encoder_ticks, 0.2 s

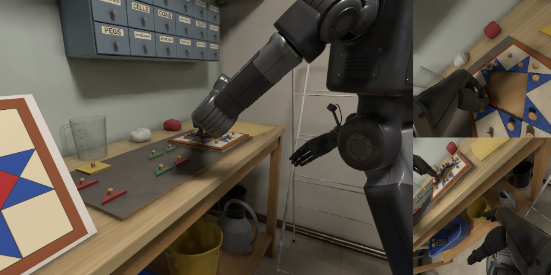R joints -16 26 -28 118 43 -45 57, 255 -8 -9, -21 87 -45, 91 0 -42, 96, tips 15 -12 123, 21 106 124, 4 106 125, -13 107 122, -28 104 102. L joints 34 33 -38 96 11 -89 66, 526 274 57, 0 0 -100, -83 -56 0, 1, tips 15 -35 124, 16 -58 126, 7 -44 68, -10 -41 61, -21 -40 56. Torso joints 396. Base. Camera -390 665 305, 88 -39 -26, -41 -91 -1
1867,2339,1728,3387,2534,1530,2699,96,15,-12,123,21,106,124,4,106,125,-13,107,122,-28,104,102,2437,2420,1617,3137,2177,1033,2796,1,15,-35,124,16,-58,126,7,-44,68,-10,-41,61,-21,-40,56,396,0,0,2048

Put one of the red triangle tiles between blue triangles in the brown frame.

1867,2339,1728,3387,2534,1530,2699,96,15,-12,123,21,106,124,4,106,125,-13,107,122,-28,104,102,2434,2424,1617,3138,2182,1043,2788,0,16,-39,123,17,-53,124,7,-44,69,-10,-41,61,-21,-40,56,396,0,0,2048
